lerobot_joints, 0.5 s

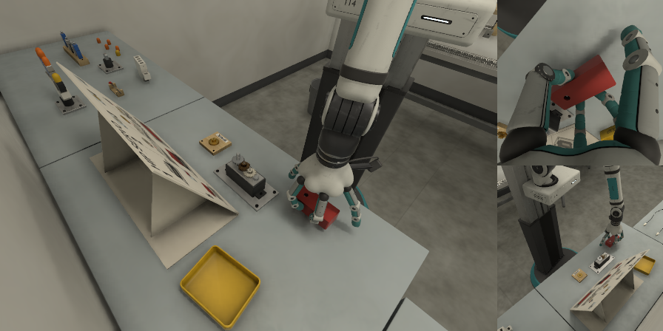R joints -12 54 111 0 15 23, 499 92 861, 0 0 -100, 98 -19 0, 45, tips 0 -28 146, 90 -29 145, 18 25 146, -18 25 146, -90 -29 145. Torso joints 853. Base. Camera 862 157 1334, -57 -39 -73, -59 81 3
{"j1.pos": -11.8, "j2.pos": 54.0, "j3.pos": 111.5, "j4.pos": -0.3, "j5.pos": 14.6, "j6.pos": 23.0, "grip.pos": 28, "thumb_x.pos": 0.0, "thumb_y.pos": -28.1, "thumb_z.pos": 146.0, "index_x.pos": 89.9, "index_y.pos": -29.2, "index_z.pos": 144.7, "middle_x.pos": 18.2, "middle_y.pos": 25.4, "middle_z.pos": 146.0, "ring_x.pos": -18.3, "ring_y.pos": 25.5, "ring_z.pos": 146.3, "little_x.pos": -89.9, "little_y.pos": -29.2, "little_z.pos": 144.7, "t1.pos": 852.6, "forward.pos": 0.0, "left.pos": 0.0, "turn_left.pos": 0.0}

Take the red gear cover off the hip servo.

{"j1.pos": -11.8, "j2.pos": 56.2, "j3.pos": 110.1, "j4.pos": -0.1, "j5.pos": 13.7, "j6.pos": 22.9, "grip.pos": 19, "thumb_x.pos": 0.0, "thumb_y.pos": -2.8, "thumb_z.pos": 132.1, "index_x.pos": 89.6, "index_y.pos": -29.1, "index_z.pos": 144.8, "middle_x.pos": 8.9, "middle_y.pos": 3.9, "middle_z.pos": 135.8, "ring_x.pos": -8.1, "ring_y.pos": 3.0, "ring_z.pos": 135.3, "little_x.pos": -89.6, "little_y.pos": -29.1, "little_z.pos": 144.9, "t1.pos": 852.6, "forward.pos": 0.1, "left.pos": 0.0, "turn_left.pos": 0.0}
